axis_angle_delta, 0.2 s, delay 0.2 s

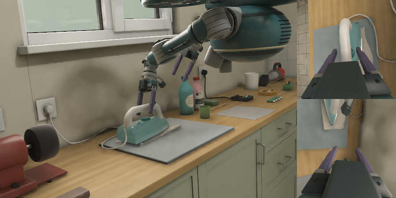R 394 -77 243, 41 22 -89, 91 -5 41, 60. L 385 191 126, -18 48 -86, 98 1 -20, 64. Camera -542 1127 433, 68 -71 -19, -73 -68 -8

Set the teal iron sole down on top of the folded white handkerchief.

right position: 0.0 0.0 0.0; rotation: -1.00 -0.01 0.03 0.1
left position: 0.1 0.0 0.8
